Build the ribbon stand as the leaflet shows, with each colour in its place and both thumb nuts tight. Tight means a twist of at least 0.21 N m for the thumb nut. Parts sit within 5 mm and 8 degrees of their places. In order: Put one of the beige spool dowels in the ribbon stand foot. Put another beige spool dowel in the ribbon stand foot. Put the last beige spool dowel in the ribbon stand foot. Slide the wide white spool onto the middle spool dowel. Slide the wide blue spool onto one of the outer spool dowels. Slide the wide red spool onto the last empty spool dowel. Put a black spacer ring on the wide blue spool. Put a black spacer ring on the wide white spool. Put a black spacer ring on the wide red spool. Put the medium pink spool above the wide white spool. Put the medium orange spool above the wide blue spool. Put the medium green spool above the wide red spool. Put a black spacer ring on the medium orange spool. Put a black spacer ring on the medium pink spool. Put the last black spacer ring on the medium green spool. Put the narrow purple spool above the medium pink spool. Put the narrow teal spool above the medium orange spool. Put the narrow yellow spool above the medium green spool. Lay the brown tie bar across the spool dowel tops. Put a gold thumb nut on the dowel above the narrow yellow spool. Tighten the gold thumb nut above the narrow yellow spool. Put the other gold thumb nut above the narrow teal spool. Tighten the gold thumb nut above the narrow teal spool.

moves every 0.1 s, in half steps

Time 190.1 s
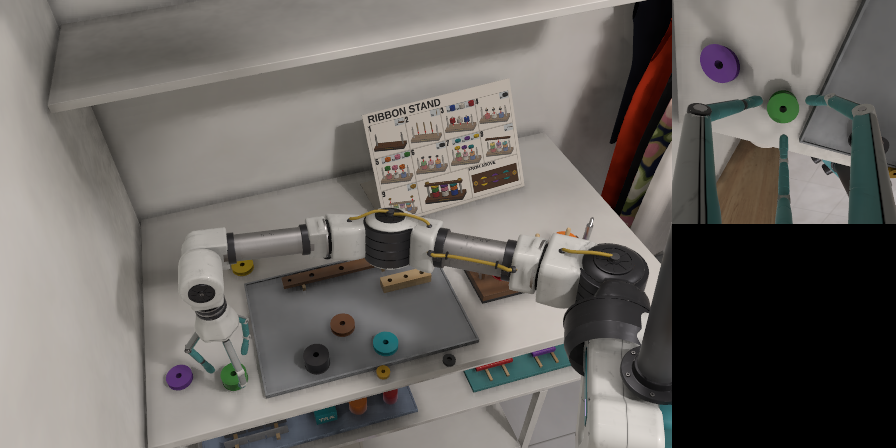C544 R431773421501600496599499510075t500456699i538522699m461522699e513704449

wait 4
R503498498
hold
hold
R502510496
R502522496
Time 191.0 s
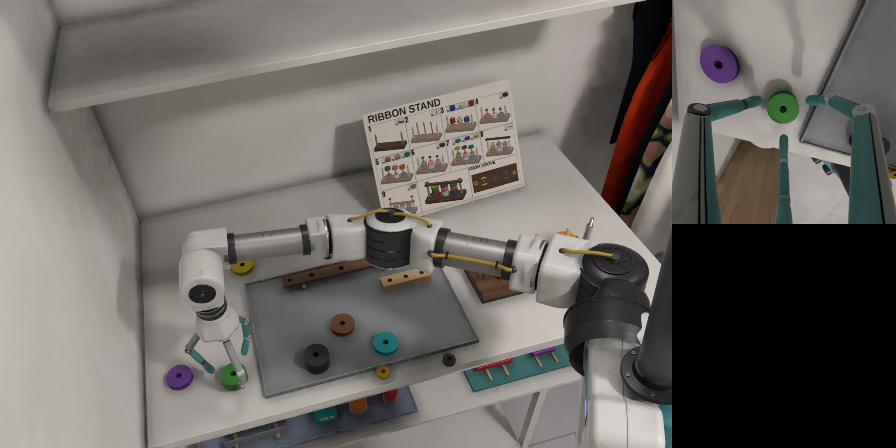C544 R431773421501600496599500510075t500456699i538522699m461522699e513705449

R502534496
R500534497
R502526499
R502516499
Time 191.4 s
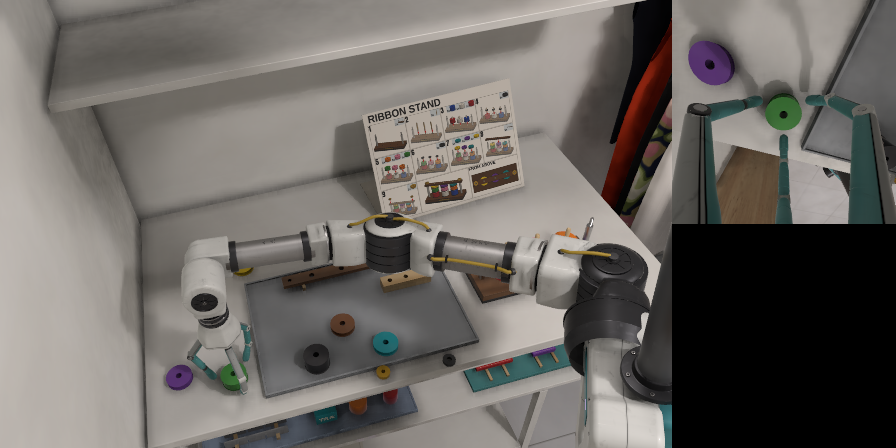C544 R431779421501600496599499510075t500456699i538522699m461522699e513707448

hold
R503504498
R503500498
hold
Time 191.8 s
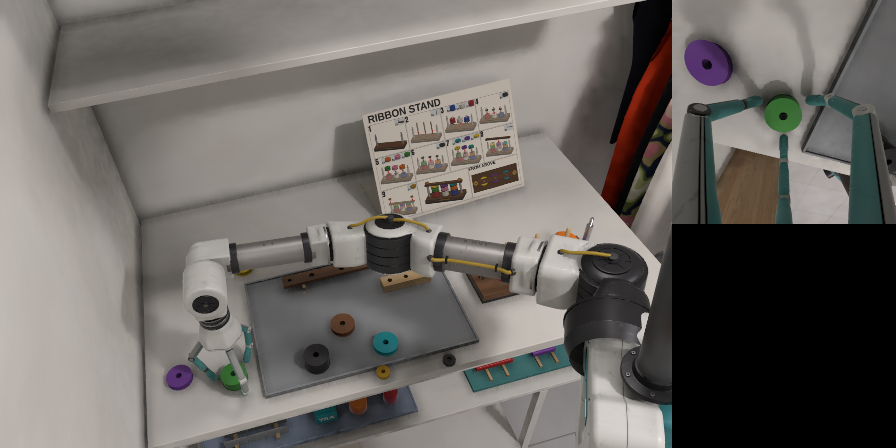C544 R431780421501600496599499510075t500456699i538522699m461522699e513708448

hold
R500498500t500502500i498499500m502499500
R499500498t500508500i493496500m507496500
R499500498t500512500i490494500m510494500
R500500497t500500501i499500500m501500500
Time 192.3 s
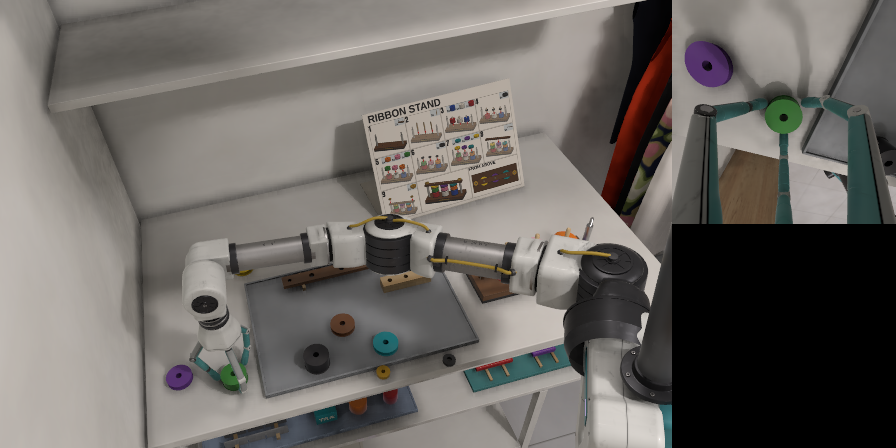C544 R431781421501600496599499510057t500466699i531517699m469517699e513708448

Rt500506499i492496499m508496499
Rt500503500i498499500m502499500
R503490498t500505500i496498501m503498501
R503478498t500503499i495497499m505497499
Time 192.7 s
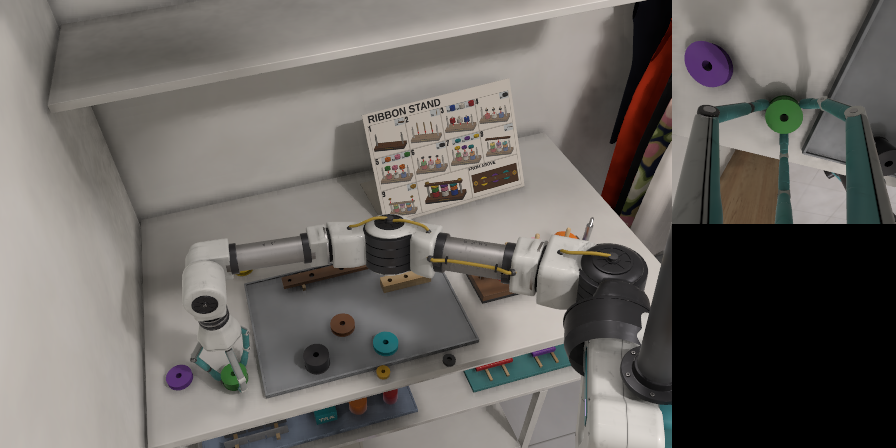C544 R431780421501600496599499510053t500468699i528517700m471517699e513708448

R502450499t500512497i483490495m516491496
R507426500t500520495i474485491m526485492
R535418507t500521495i473485491m527485492
R567426518m526485492
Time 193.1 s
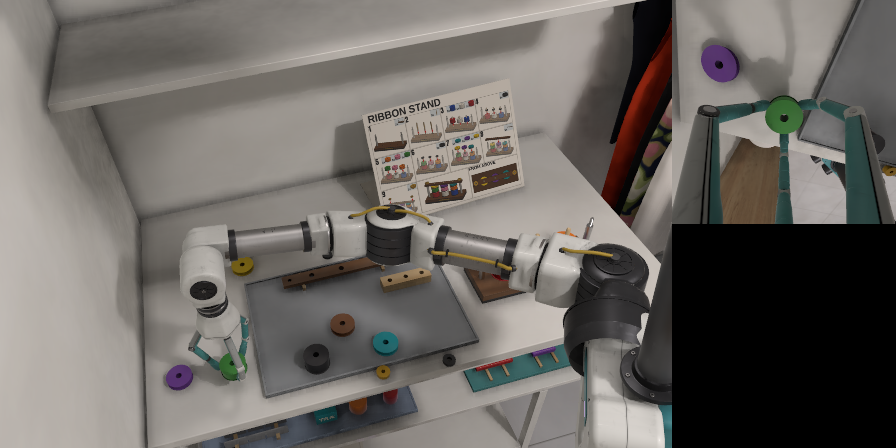C544 R433770422501600496599500510049t500470699i526515699m473516699e514704450

R603452529t500518495i476486492m524486492
R624472538499504498500t500516496i478487493m522487493
R637484542499506498500t500515496m521488493
R639486542499506498500i479488494m520488494
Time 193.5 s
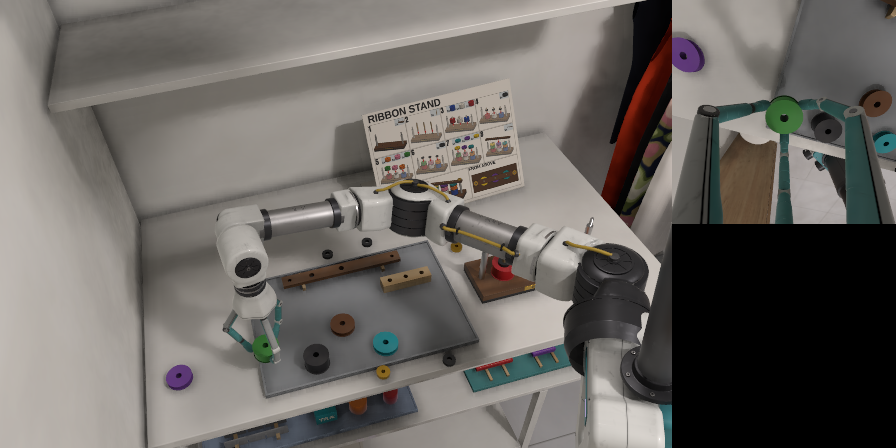C544 R452765428500600496600501508049t500470698i527515699m473516699e525705469

R639480542499506498500
R640476539500506497500
R638474541500506497500i478487493m521487493
R638474541499506496500
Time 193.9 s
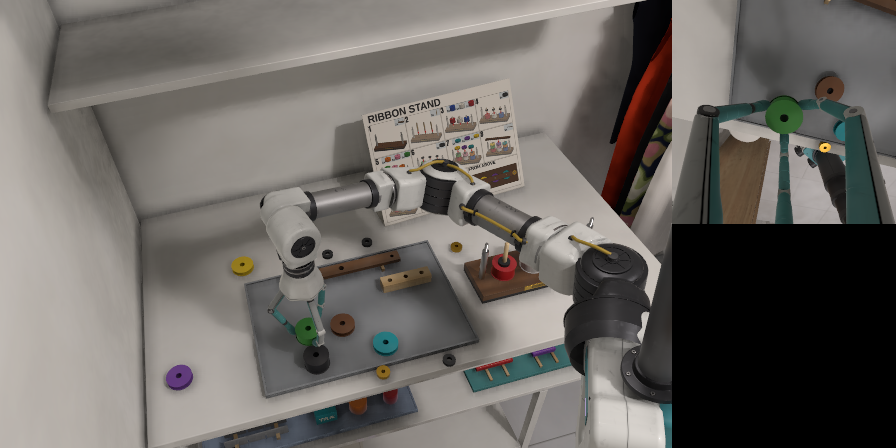C544 R472762435499600497600501505049t500470698i526516699m473516699e542706485

R637472542498506497500
R635472540498506497500
R635472540500508497500t500517496i477486492m522487493
R635472540500508497500
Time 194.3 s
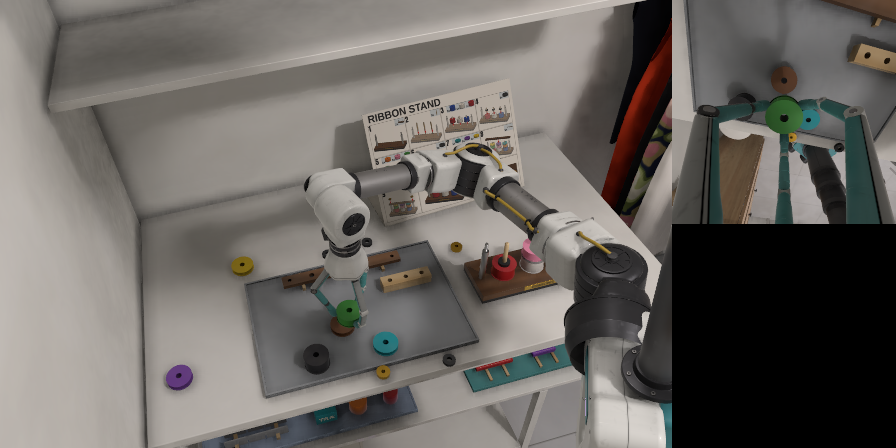C544 R497757443499600496600501501049t500470698i526515699m473516699e560705497

R635472540
R634470541499506498500
R634470541500506497500
R635470540500506497500
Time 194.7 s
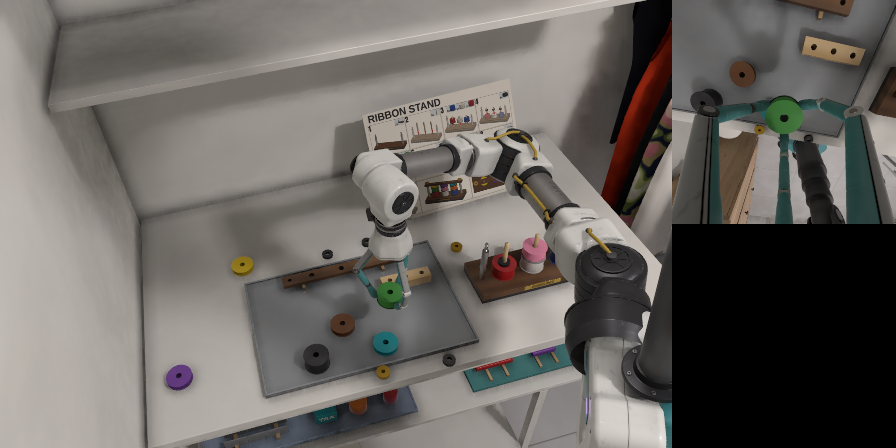C544 R519753450499600496600501497049t500470698i526515699m473516699e581703504

R634472539500506497500
R634470538499506498500
R635470540499508498500
R635470540
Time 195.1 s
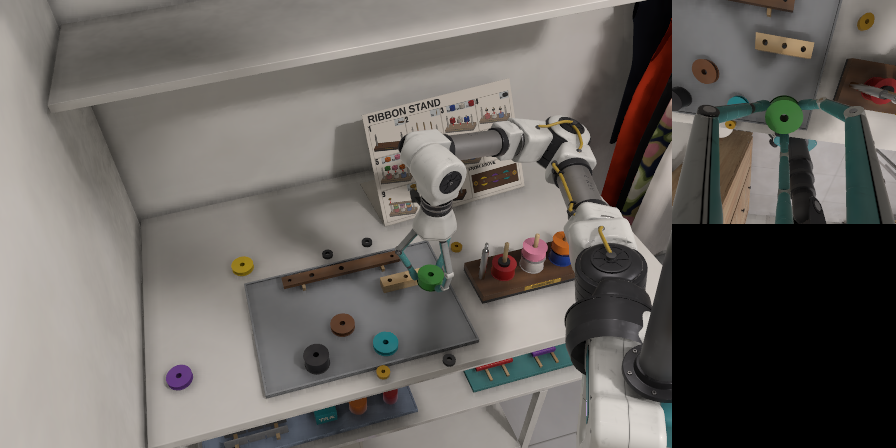C544 R541748457499600496600501493049t500470698i526515699m473516699e607699506

R635470540500506497500
R634470539500506497500e680466451
R635470540500508497500e684470433
R635470540e682478417
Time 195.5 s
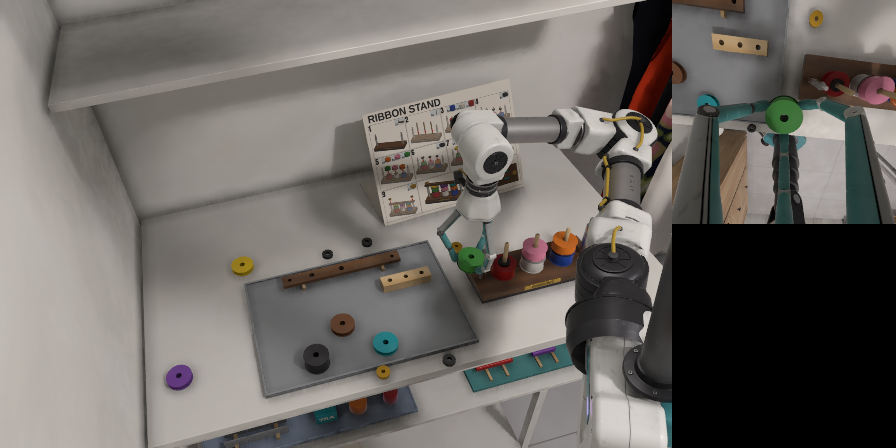C544 R563744464500600496599500490049t500470698i526515699m473516699e636693500

R634472541499506498500e678472398
R629474538e671458381
R610484532e642450382
R585494525502502499500e603460400
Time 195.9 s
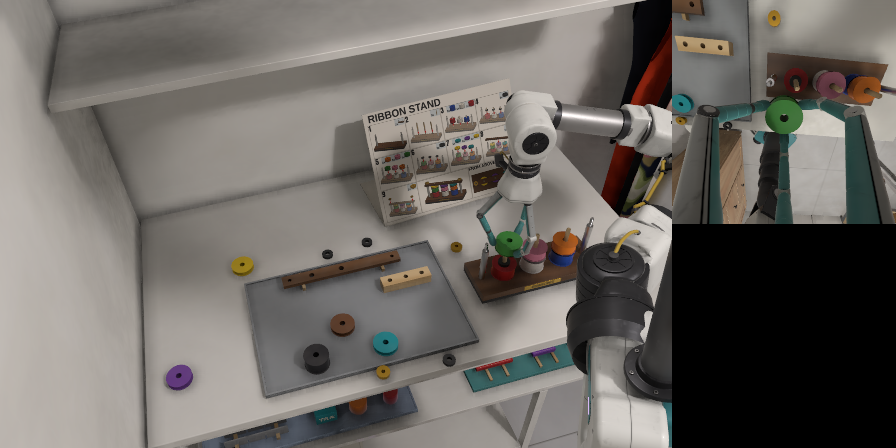C544 R583740471500600495599500488049t500470698i526515699m473516699e664687482

R553504516
R526508508
R511508502
hold
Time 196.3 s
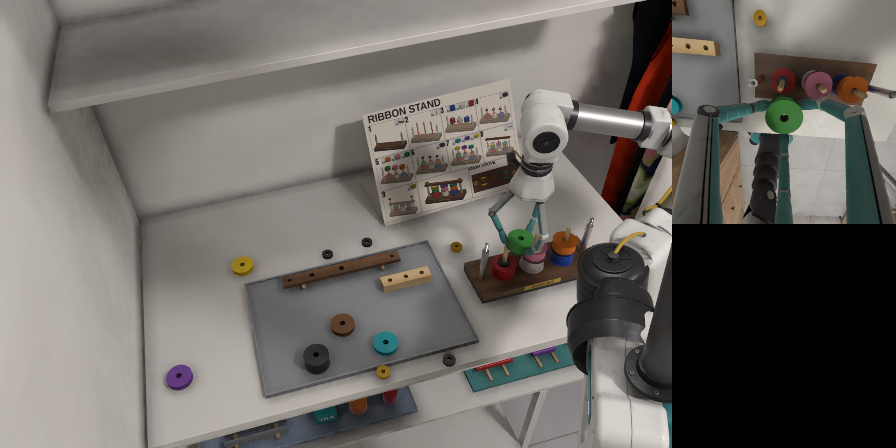C544 R588742473500600496599499487049t500470698i526515699m473516699e672684474

R500502497
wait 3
R500498497
hold
R499498498
hold
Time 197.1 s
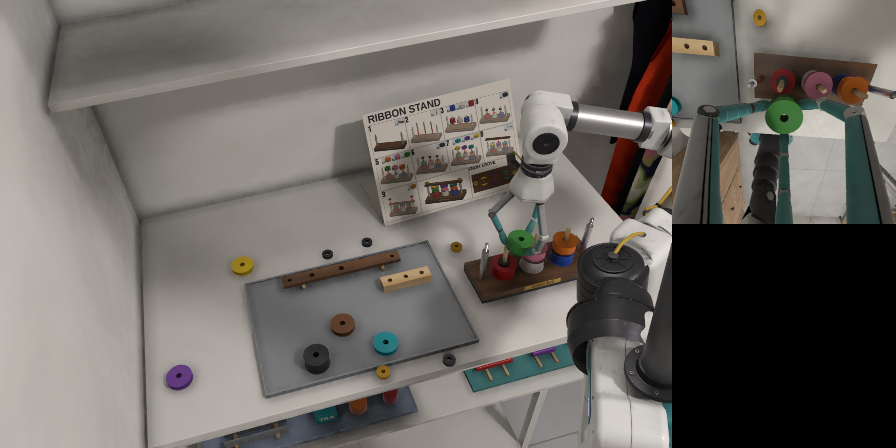C544 R588742473500600496599499487049t500470698i526515699m473516699e672684474

R498498497
hold
hold
hold
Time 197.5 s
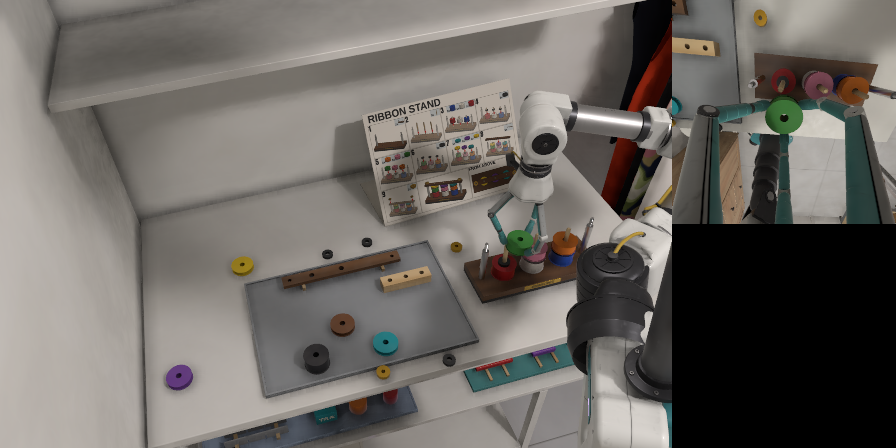C544 R588743473500600496599499487049t500470698i526515699m473516699e672684474

R491496511
R483496525
R479500535
R480504534
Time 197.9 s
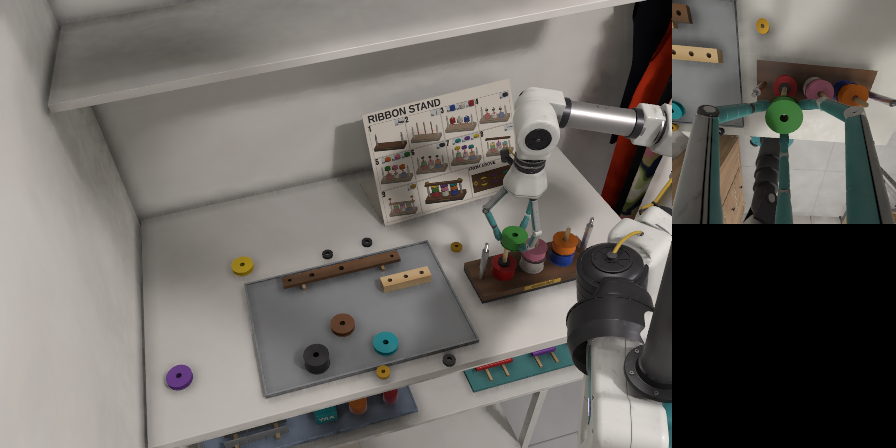C544 R585743477500600496599499487049t500470698i526515699m473516699e669684476

R486510525
R489514515
R495516506
R497518502
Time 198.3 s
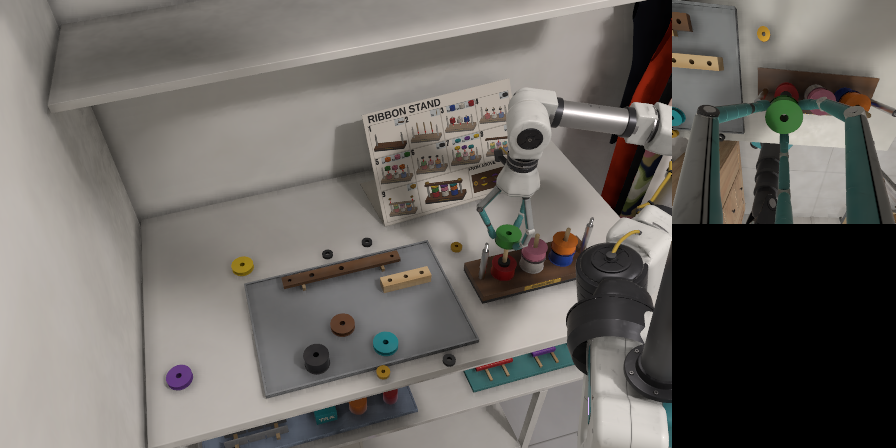C544 R583745480500600496599499487049t500470698i526515699m473516699e668684478

R500518500
R500516497
hold
R500504497
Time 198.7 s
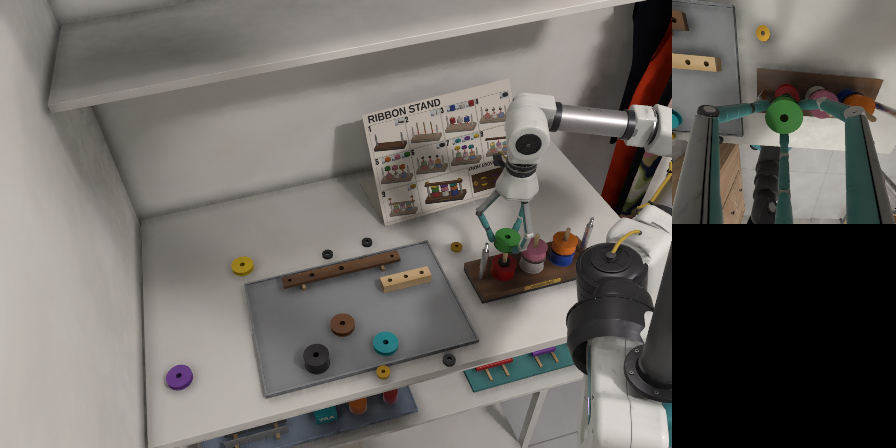C544 R583748480500600496599499487049t500470698i526515699m473516699e668684478

hold
hold
hold
R500512497
R500530500e505508496
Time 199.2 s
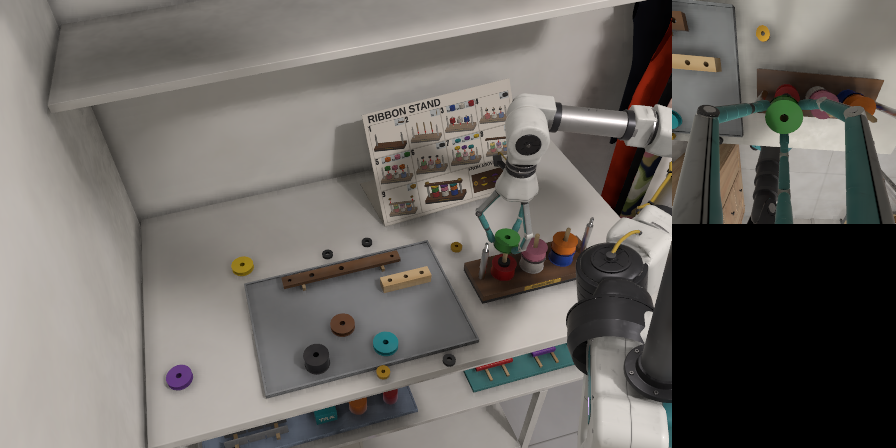C544 R583749480500600496599499487049t500470698i526515699m473516699e668684478

R500550500e508512497
R500562500
R502560499
R500550497t500512498i482490495m516490496
